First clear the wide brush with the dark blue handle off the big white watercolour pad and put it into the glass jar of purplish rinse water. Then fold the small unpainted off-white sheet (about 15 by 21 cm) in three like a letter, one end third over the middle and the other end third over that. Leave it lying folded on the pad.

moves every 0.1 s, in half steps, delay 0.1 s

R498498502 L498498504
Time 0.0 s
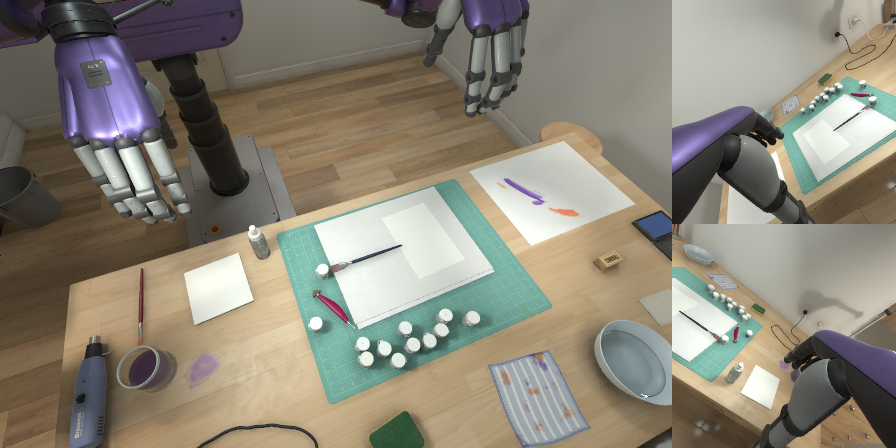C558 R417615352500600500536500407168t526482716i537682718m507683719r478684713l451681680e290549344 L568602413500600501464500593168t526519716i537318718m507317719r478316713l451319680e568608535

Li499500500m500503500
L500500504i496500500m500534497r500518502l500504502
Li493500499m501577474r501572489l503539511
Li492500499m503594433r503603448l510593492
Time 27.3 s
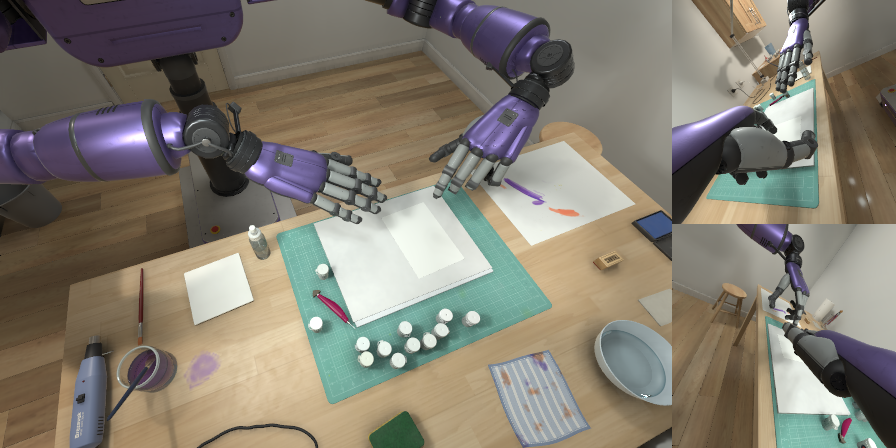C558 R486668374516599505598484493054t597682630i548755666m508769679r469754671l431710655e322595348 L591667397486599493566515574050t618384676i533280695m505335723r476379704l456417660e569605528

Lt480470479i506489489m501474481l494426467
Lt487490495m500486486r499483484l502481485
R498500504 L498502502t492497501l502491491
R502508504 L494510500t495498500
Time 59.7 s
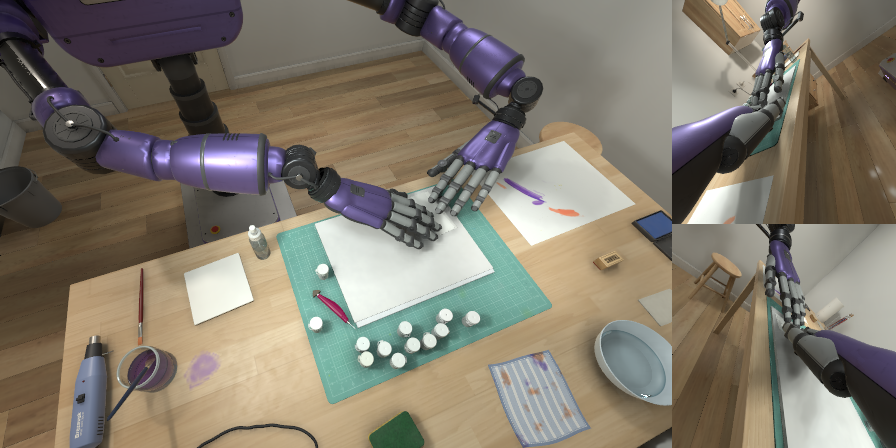C558 R530699366518597485598481496053t597682630i546752668m507770676r469754671l431710655e363613377 L606700410492597475568523570051t598318630i546249670m508232678r469246670l431286649e566615539

R494480502e526480516 L498476504i502501501
R494458502i501497503m500495506 L498458504
R492440500 L504442506i501500499
R488430498i500501499m500501499 L514432508i499499499m500498498e507486472
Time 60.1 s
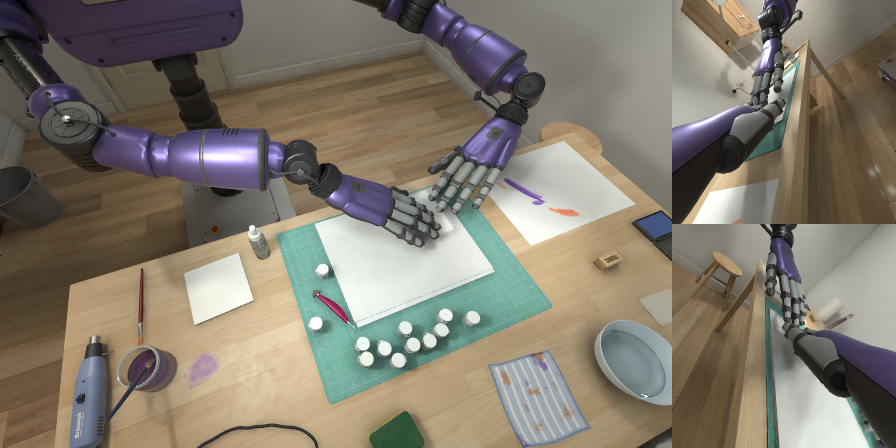C558 R529694366516597484598483496049t597682630i547749672m508765682r469754671l431710655e364609376 L606696410493597477568522570049t598318630i548250671m508234682r469246670l431286649e566613540

R474428494i499502498m500504496 L530430515m500497497
R448430483i499502498m500504496e463470461 L554434525m500498497
R428434475e447474451 L567440531
R423438471m500501499e439478451 L569446529
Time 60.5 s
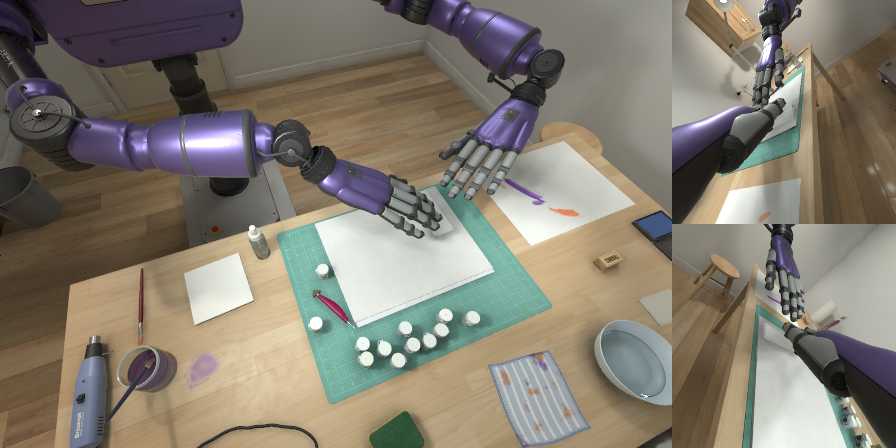C558 R523679364515597483599484496051t597682630i547750670m508767679r469754671l431710655e358601369 L613681413494597477569521570051t598318630i547249670m508232679r469246670l431286649e568607539

R430456477 L558458523
R452470481 L538474517
R474482492 L518486510
R488494498
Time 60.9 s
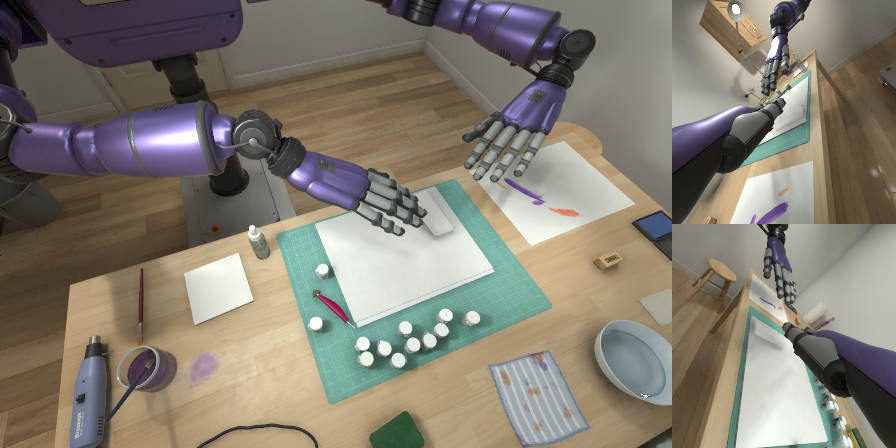C558 R509668358517597484598482496052t597682630i547751669m508768679r469754671l431710655e343597358 L626671418491596475568524569051t598318630i547249670m508232679r469246670l431286649e569605530

hold
hold
hold
hold
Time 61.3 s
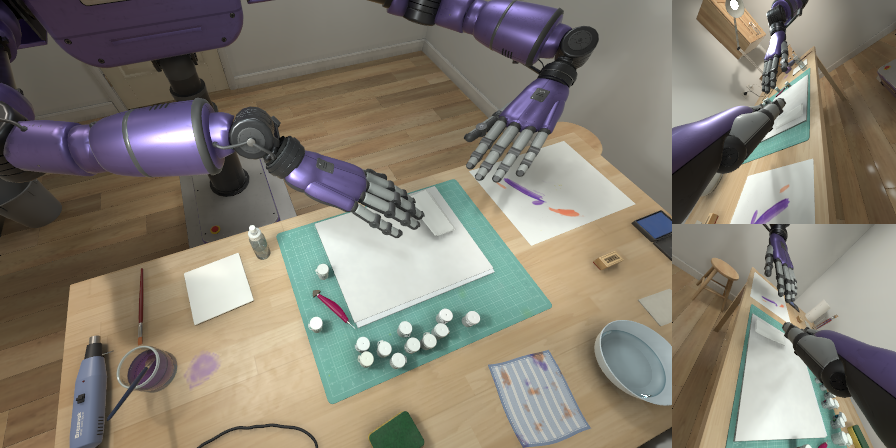C558 R508668357514598485599485496052t597682630i547751669m508768679r469754671l431710655e343596358 L627671418493597477568522570051t598318630i547249670m508232679r469246670l431286649e569605531

hold
hold
hold
hold
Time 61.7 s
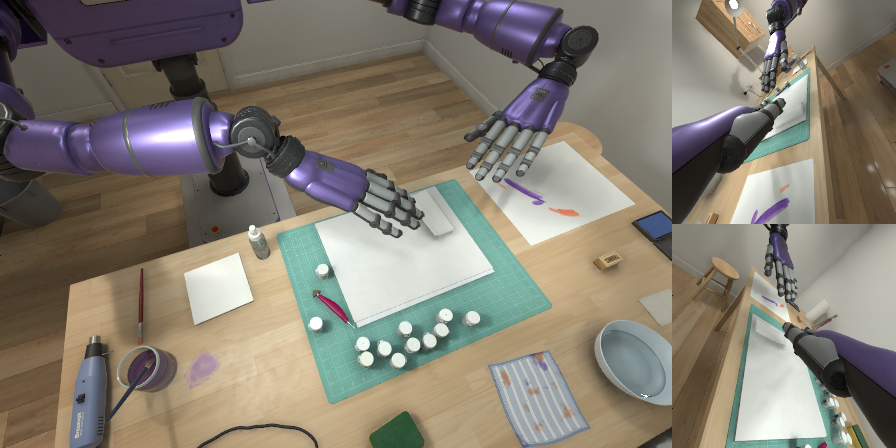C558 R508668358514598485599485496052t597682630i547751669m508768679r469754671l431710655e343596358 L627671418493597477568521570051t598318630i547249670m508232679r469246670l431286649e569605531

hold
hold
hold
hold
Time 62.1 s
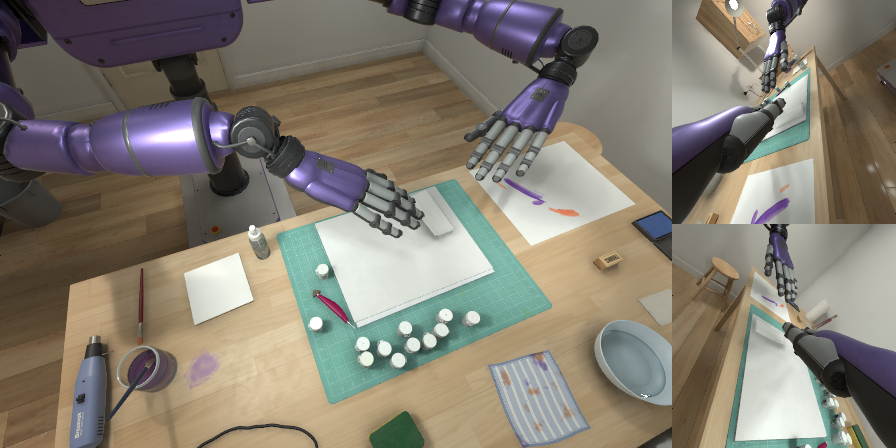C558 R508668358514598485599485496052t597682630i547751669m508768679r469754671l431710655e343596358 L627671418493597477568521570051t598318630i547249670m508232679r469246670l431286649e569605531

hold
hold
hold
hold
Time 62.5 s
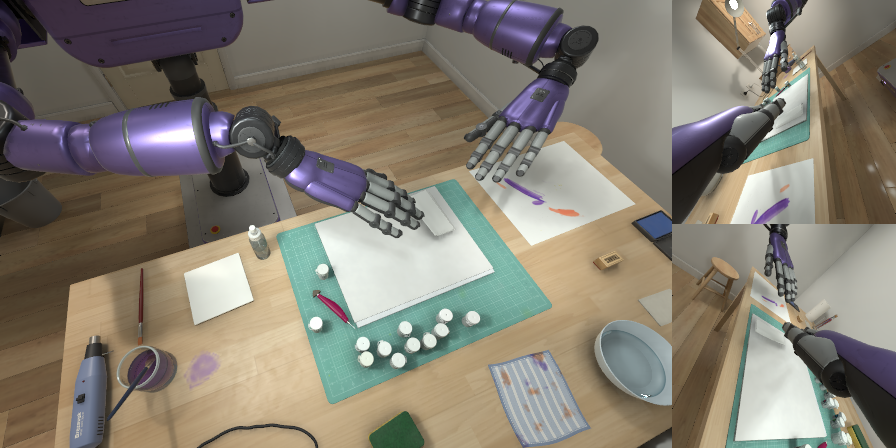C558 R508668358514598485599485496052t597682630i547751669m508768679r469754671l431710655e343596358 L627671418493597477568521570051t598318630i547249670m508232679r469246670l431286649e569605531

done
